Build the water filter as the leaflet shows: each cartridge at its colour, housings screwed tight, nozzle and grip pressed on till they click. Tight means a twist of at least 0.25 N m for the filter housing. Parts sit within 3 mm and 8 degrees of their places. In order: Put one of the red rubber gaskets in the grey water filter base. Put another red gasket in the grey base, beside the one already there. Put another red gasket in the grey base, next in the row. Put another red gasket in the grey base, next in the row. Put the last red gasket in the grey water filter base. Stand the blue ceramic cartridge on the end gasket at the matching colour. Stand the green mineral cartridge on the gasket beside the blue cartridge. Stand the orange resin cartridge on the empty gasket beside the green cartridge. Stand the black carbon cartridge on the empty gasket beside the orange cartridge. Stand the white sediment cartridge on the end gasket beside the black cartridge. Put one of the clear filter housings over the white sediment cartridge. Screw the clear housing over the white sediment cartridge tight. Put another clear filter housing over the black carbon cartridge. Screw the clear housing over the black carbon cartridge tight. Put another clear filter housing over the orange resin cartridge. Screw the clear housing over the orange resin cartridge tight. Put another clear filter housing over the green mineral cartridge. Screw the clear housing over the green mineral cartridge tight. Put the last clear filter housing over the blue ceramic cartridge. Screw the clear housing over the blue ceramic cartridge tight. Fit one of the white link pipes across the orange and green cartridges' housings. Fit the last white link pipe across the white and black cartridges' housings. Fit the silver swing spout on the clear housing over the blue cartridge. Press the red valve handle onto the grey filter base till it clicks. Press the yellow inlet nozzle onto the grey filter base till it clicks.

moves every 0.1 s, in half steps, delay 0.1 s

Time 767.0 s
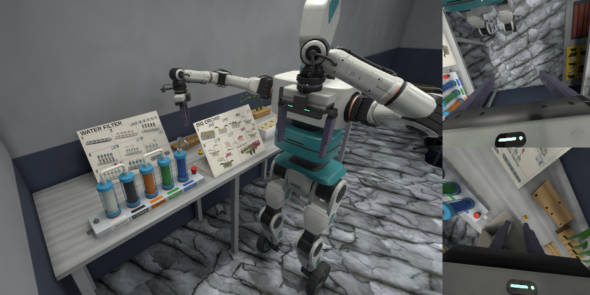C529 R452628549512599499504500600039e503576596 L558586403500600500566500425128e620551377

R539570541499492490500
R543572535499494490500
R538574528501494492500e526516517
R529574521501496494500e518514512
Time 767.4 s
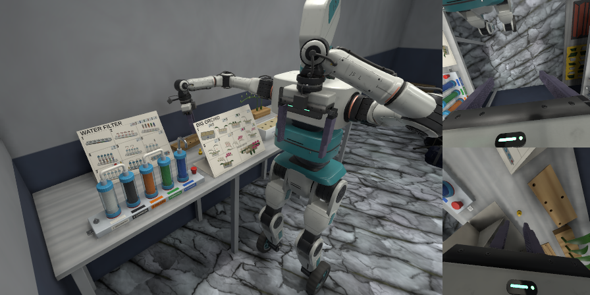C529 R461644558521598500498500600039e510580602 L558586403500600500566500425128e620551377

R515566510
R508558503
R502548500500500500500
R498536500
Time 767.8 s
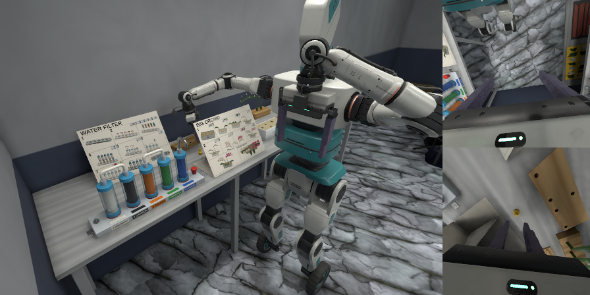C529 R465658560523597501496500600039e510580602 L558586403500600500566500425128e620551377

R498518500
R500504498
hold
hold
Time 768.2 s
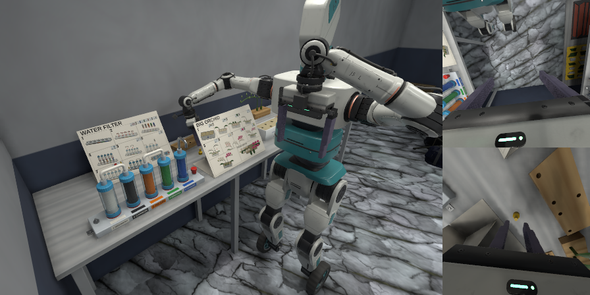C529 R464662560523597501496500600039e510580601 L558586403500600500566500425128e620551377

hold
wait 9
R500516498
R500532498
R500542500
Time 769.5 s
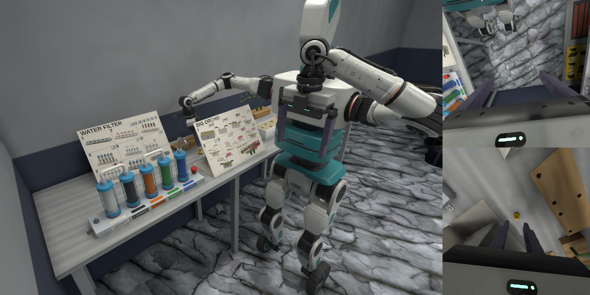C529 R464664559523597501496500600039e509579601 L558586403500600500566500425128e620551377

R500544500
R500542500
R498538500
R498528500
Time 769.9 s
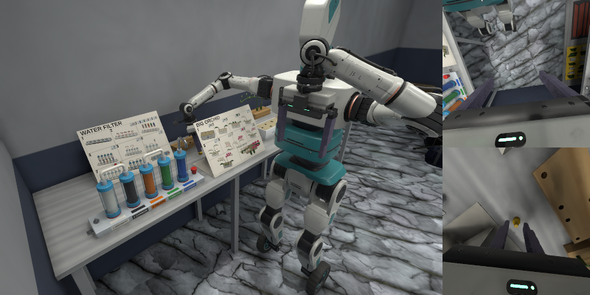C529 R464674559523597501496500600039e506579598 L558586403500600500566500425128e620551377

R500520500
R500510500
hold
hold
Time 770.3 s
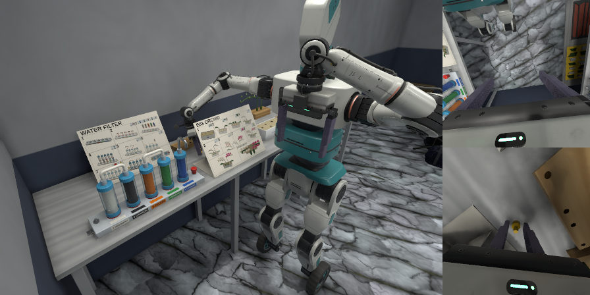C529 R464677559523597501496500600039e505578598 L558586403500600500566500425128e620551377

R500500500500500500461
hold
hold
hold
hold
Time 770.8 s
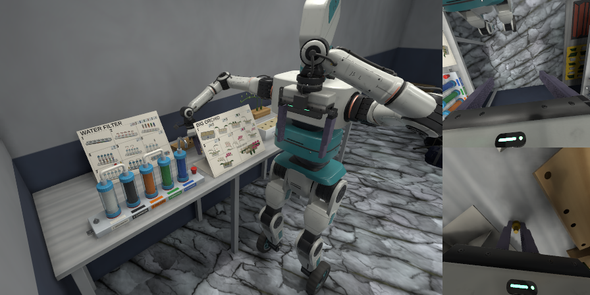C529 R464677559523597501496500600023e505578598 L558586403500600500566500425128e620551377

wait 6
R500486500
R500470500
R500456500
R500446496
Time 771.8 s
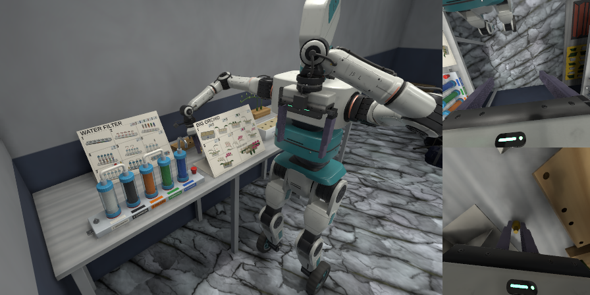C529 R464673559522597501496500600023e507579600 L558586403500600500566500425128e620551377

R490438487
R477436477
R463440462
R454448451
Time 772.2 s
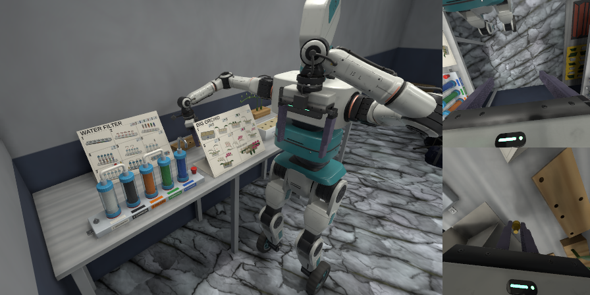C529 R461659555522597501496500600023e505578597 L558586403500600500566500425128e620551377

R451454444
R454456439
R459462432
R465468428e458476441
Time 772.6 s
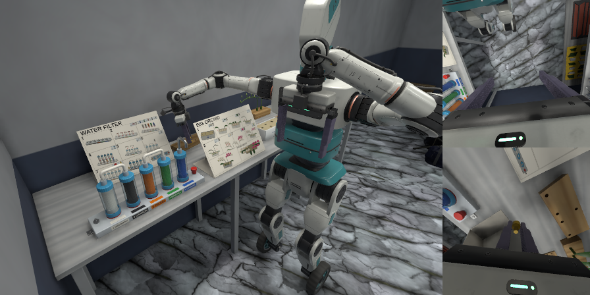C529 R450649543523597501496500600023e494574586 L558586403500600500566500425128e620551377

R473476429e465476444
R476482432
R481488444
R486490455
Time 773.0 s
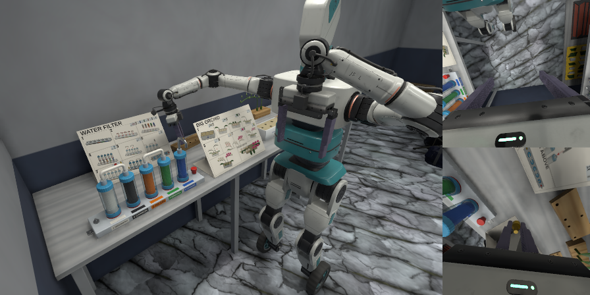C529 R444644527523597501496500600023e486570573 L558586403500600500566500425128e620551377

R493494475
hold
hold
hold
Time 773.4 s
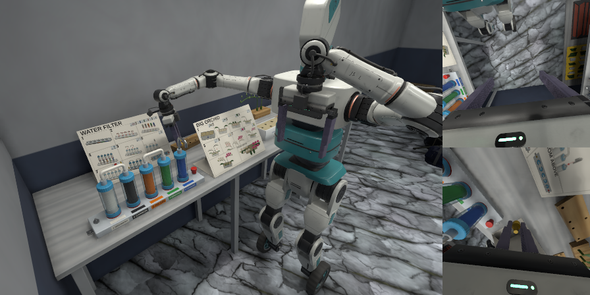C529 R443643523523597501496500600023e485569571 L558586403500600500566500425128e620551377

hold
B505500500
B513500500
B522500500
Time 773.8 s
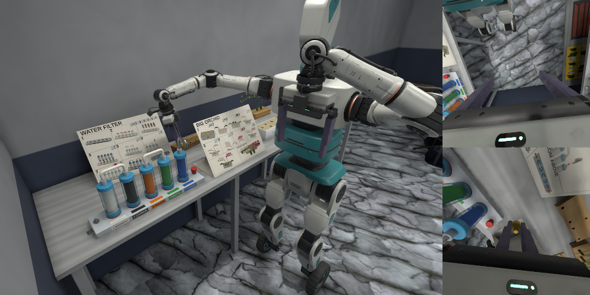C529 R442642522523597501496500600023e484569569 L557586403500600500566500425128e619551376

B531500500
B539500500
B547500500
B553500500
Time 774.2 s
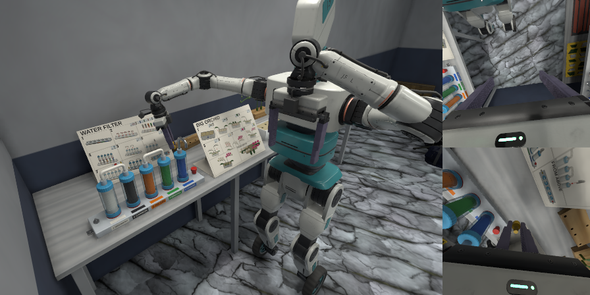C529 R431643512523597501496500600023e471569558 L546586393500600500566500425128e606551364

B558500500
B562500500
B565500500
B567500500
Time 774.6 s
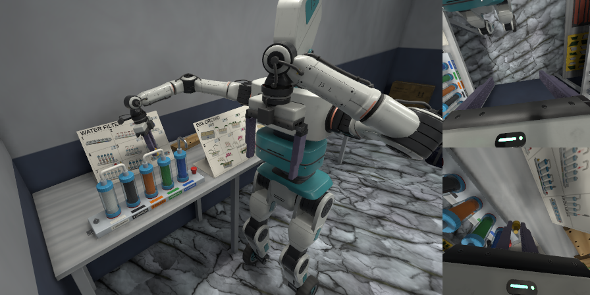C529 R411643494523597501496500600023e450569540 L526586375500600500566500425128e585551346

B567500500
B566500500
R500500500 B565500500
B562500500
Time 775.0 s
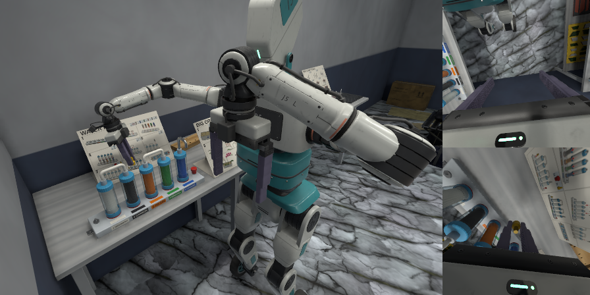C529 R388643474523597501496500600023e428569520 L503586355500600500566500425128e563551326

B557500500
B551500500
B545500500
B538500500
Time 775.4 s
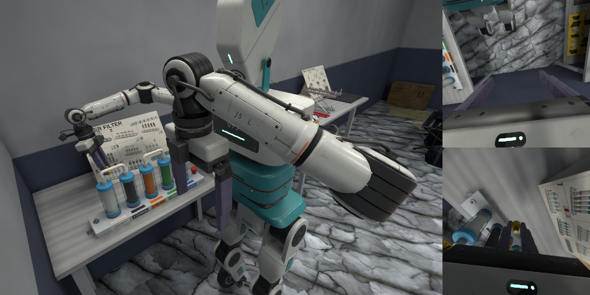C529 R370643458523597501496500600023e411569504 L485586338500600500566500425128e546551311

B530500500
B522500500
B513500500
hold
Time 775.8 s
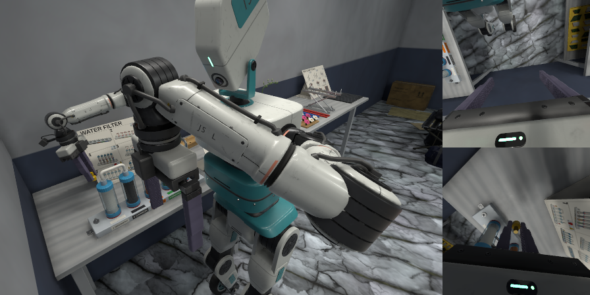C529 R360643449523597501496500600023e403569497 L475586330500600500566500425128e538551304

hold
B500500500
hold
hold
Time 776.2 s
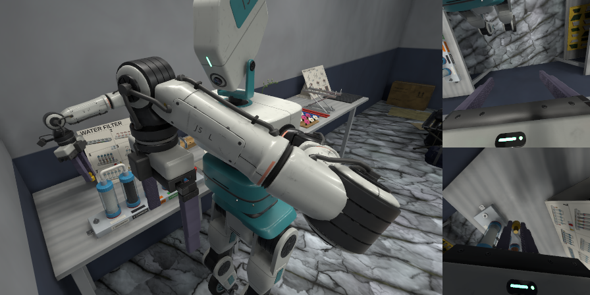C529 R360643449523597501496500600023e403569497 L476586330500600500566500425128e538551304

hold
hold
R502500498
R504506481
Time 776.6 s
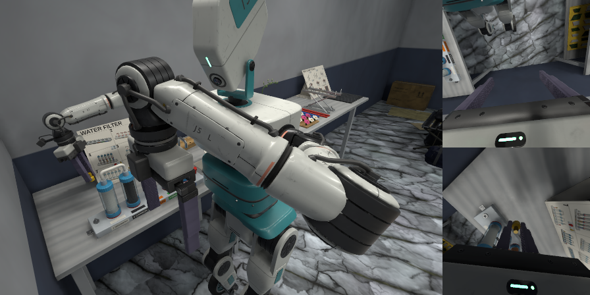C529 R360643449523597501496500600023e403569497 L475586330500600500566500425128e538551304

R505512461
R507516445
R510520434
R515524424
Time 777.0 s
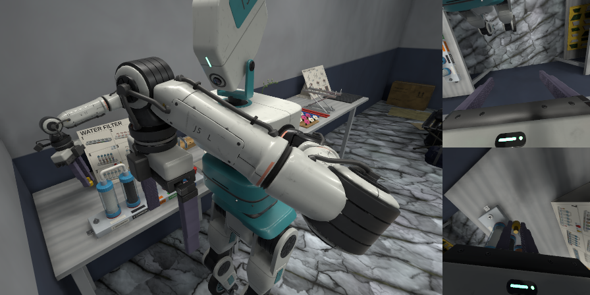C529 R362646440523597501496500600023e400570490 L475586330500600500566500425128e538551304

R518526419
R527528424
R534528435
R536528451
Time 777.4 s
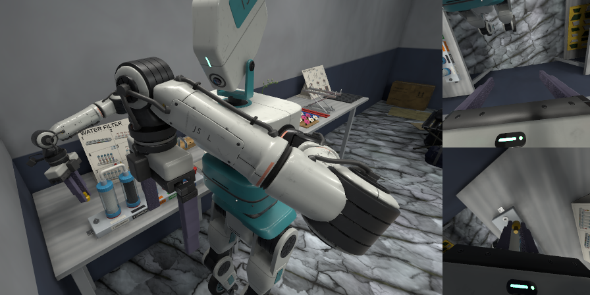C529 R367652423523597501496499600023e397572479 L475586330500600500566500425128e538551304

R532530466
R518530482
R507528493
R502516500
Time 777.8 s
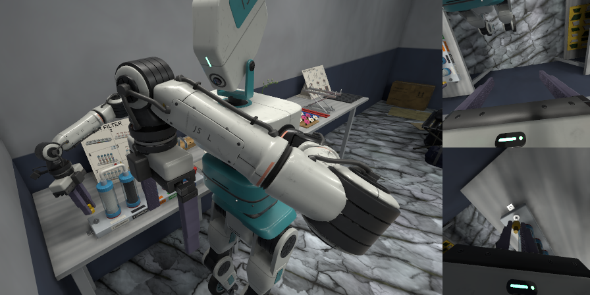C529 R372658416523597501496500600023e397574477 L475586330500600500566500425128e538551304

hold
hold
R500500500
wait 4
R500506502
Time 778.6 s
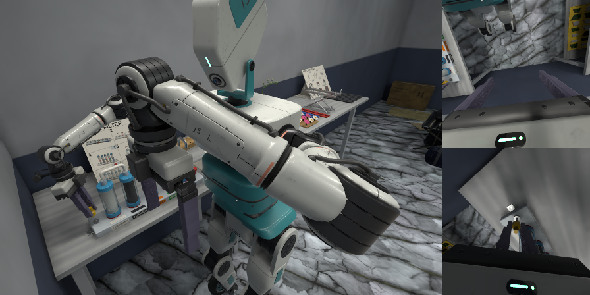C529 R373660416523597501496500600023e397574477 L475586330500600500566500425128e538551304

R502514502e500498496
R502518504
R500516502
R500516502
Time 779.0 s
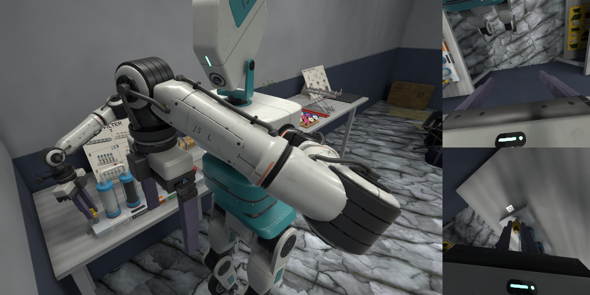C529 R373663417523597501496500600023e397575477 L475586330500600500566500425128e538551304

R500512500
R500510500
R500508500
R500508500
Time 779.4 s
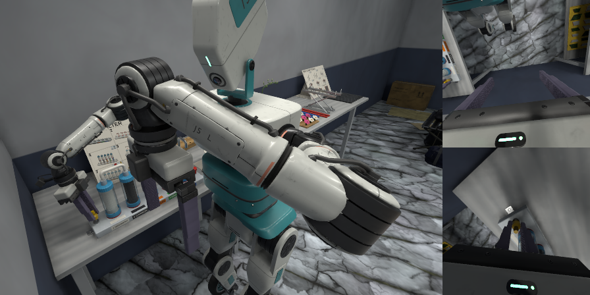C529 R373665417523597501496500600023e397576476 L475586330500600500566500425128e538551304

R500508500
R500508500
R498508502
R498510502
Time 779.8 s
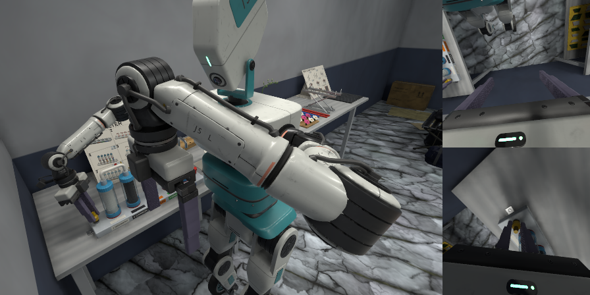C529 R373666417523597501496500600023e397576476 L475586330500600500566500425128e538551304

R498512502
R498510502
R498512502
hold
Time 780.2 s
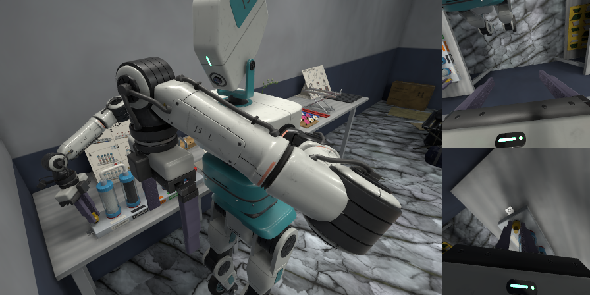C529 R373667417523597501496500600023e397577476 L476586330500600500566500425128e538551304

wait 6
R498512502
R498516502
R498518502
R500518502
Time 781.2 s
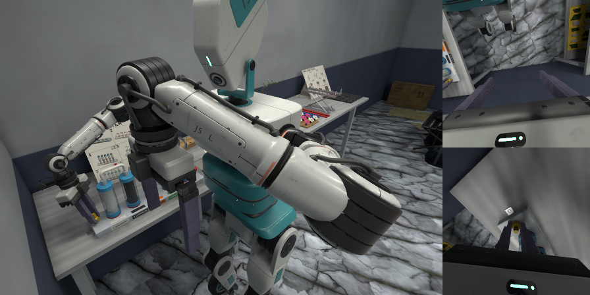C529 R373668417523597501496500600023e397577476 L476586330500600500566500425128e538551304

R500518502
R500520502
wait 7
R498514502
R498510502
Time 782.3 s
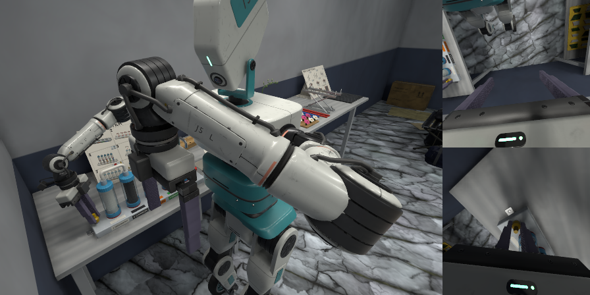C529 R373668417523597501496500600023e397577475 L476586330500600500566500425128e538551304

R498504502
R498498502
R496494500
R496492500
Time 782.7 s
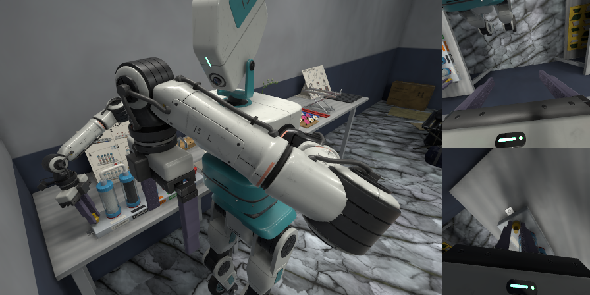C529 R373668417523597501496500600023e397577476 L475586330500600500566500425128e538551304

R496490500
hold
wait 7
R496498502
R496502502
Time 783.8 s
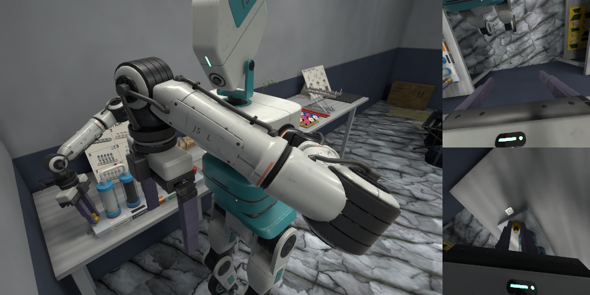C529 R373668417523597501496500600023e397577476 L475586330500600500566500425128e538551304

R496504502
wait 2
R496502502500500502515
R496502502500500502511
hold
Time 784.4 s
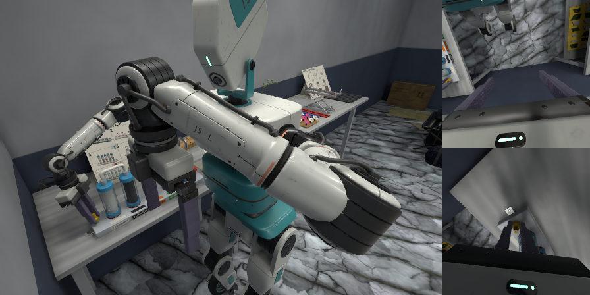C529 R373668417523597500496500600023e397577476 L475586330500600500566500425128e538551304

R498500500
hold
hold
hold
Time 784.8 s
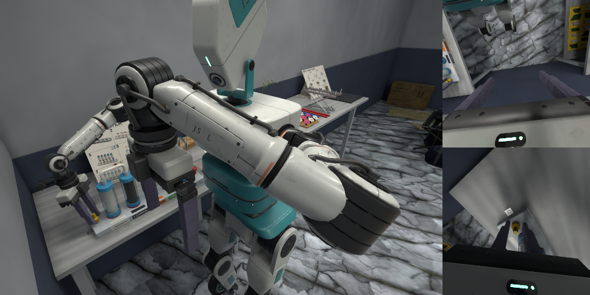C529 R373668417523597501496500600034e397577476 L475586330500600500566500425128e538551304

hold
R498484500
R498466500
R496450500
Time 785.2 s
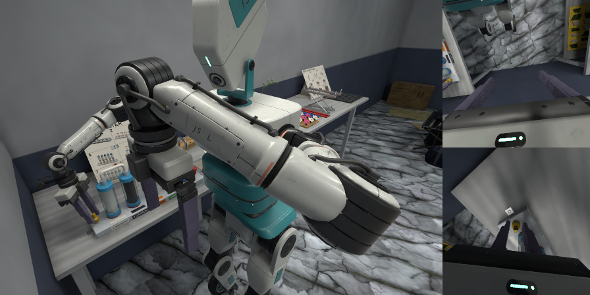C529 R372665417522597501496500600034e397576477 L475586330500600500566500425128e538551304

R490442503
R482438518502496500500
R472436534500494502500
R465436547499490506500
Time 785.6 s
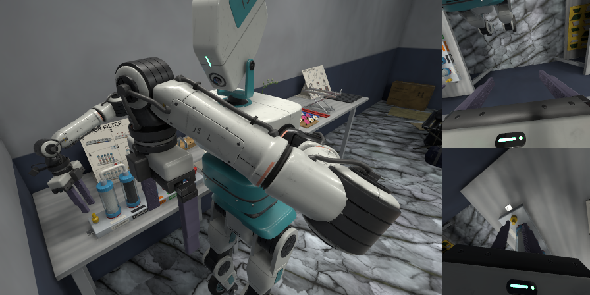C529 R368651421521598501494500600034e397571480 L475586330500600500566500425128e538551304

R466438555501488506500
R473436556501486506500
R479434557499482508500
R491436556499478510500
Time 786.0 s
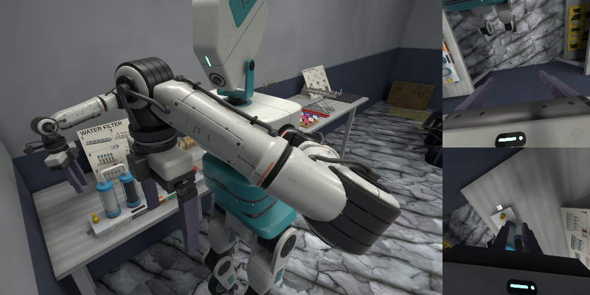C529 R362636433515599502483500598034e400567490 L475586330500600500566500425128e538551304

R499438555499476510500e523482552
R502444550499478510500
R503452540499482508500
R503472524
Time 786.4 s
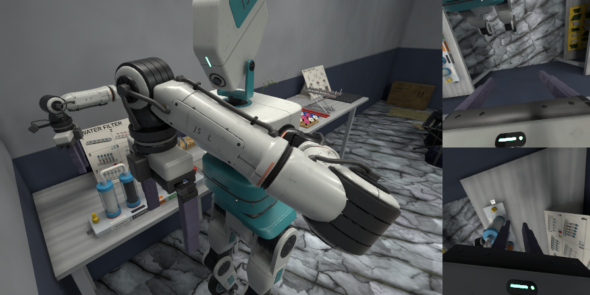C529 R362624444507600503467500594034e405564501 L475586330500600500566500425128e538551304

hold
hold
hold
R507480511500492500540
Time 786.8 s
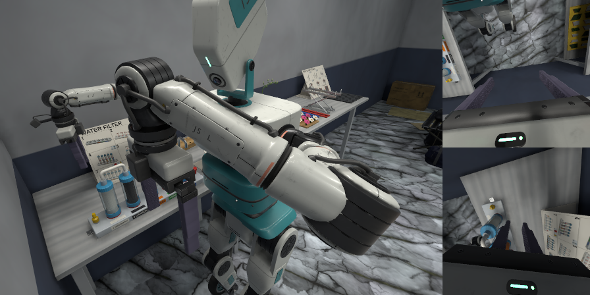C529 R363623445507600503466499594034e405564501 L475586330500600500566500425128e538551304

R515460522498486502540
R518448530499482504540
R518444534499480504540
R518444532499482504540
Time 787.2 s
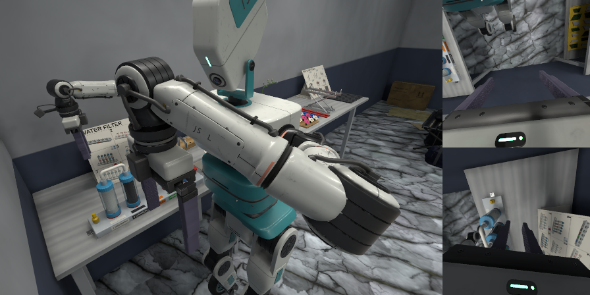C529 R366612451504600502454500589055e409565507 L475586330500600500566500425128e538551304

R518448530498482502540
R518454528498484502540
R515460524500486502540
R510466519500488500540e509490509
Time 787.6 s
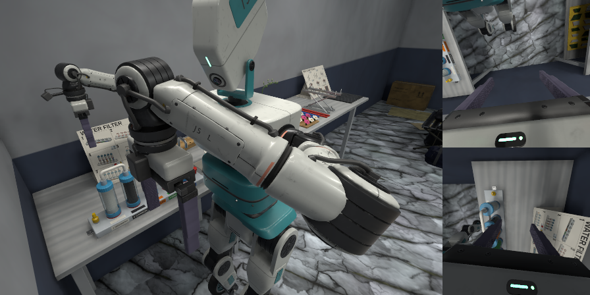C529 R370601457501600501443499582102e411565511 L475586330500600500566500425128e538551304

R508474513500492500527e509484509
R505484507500496500500e507490505
hold
hold
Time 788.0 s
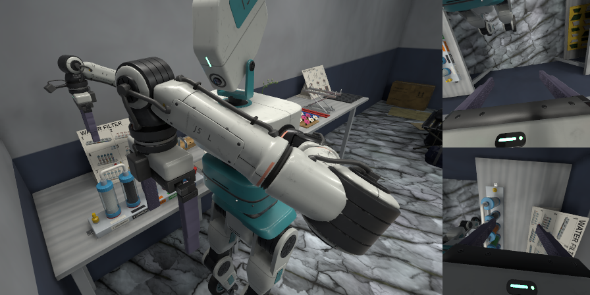C529 R371598459500600501440500580128e413563513 L475586330500600500566500425128e538551304

hold
hold
hold
hold
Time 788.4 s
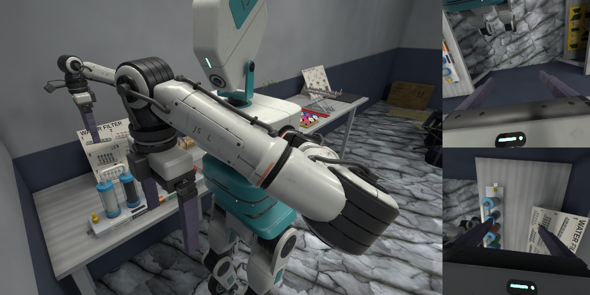C529 R371598459501600501440500580128e413563512 L475586330500600500566500425128e538551304

hold
hold
hold
hold
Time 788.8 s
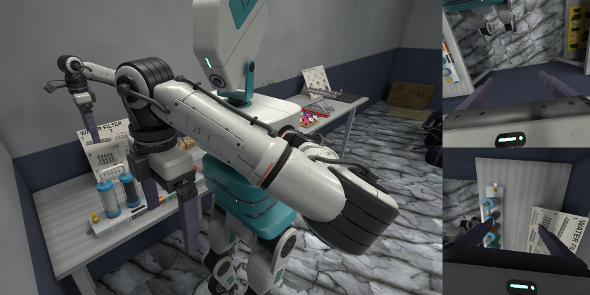C529 R371598459501600501440500580128e413563512 L475586330500600500566500425128e538551304

done
